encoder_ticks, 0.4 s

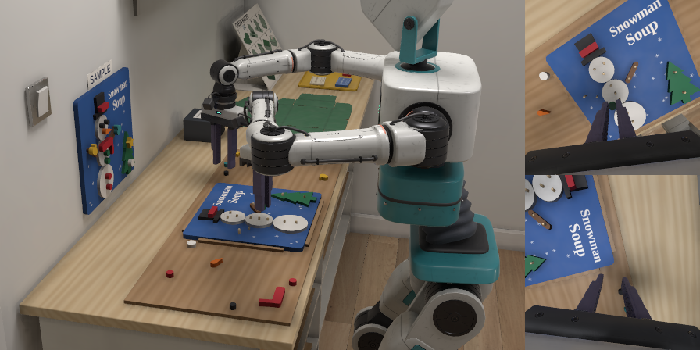R joints 88 32 -91 71 89 -88 -26, 572 -218 875, 0 1 -100, 90 -43 0, 41. L joints 88 21 -90 101 88 -90 55, 416 42 882, -1 1 -100, -42 -91 0, 16. Torso joints 328. Base. Camera 132 1714 1701, 15 -90 -40, -98 -17 1
3055,2415,1014,2851,3065,1052,1749,41,3048,2284,1027,3196,3054,1019,2675,16,328,0,0,2048

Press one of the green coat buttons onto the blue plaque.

3035,2506,1035,2781,3052,1045,1705,41,3036,2249,1022,3151,3035,1033,2664,14,329,0,0,2048
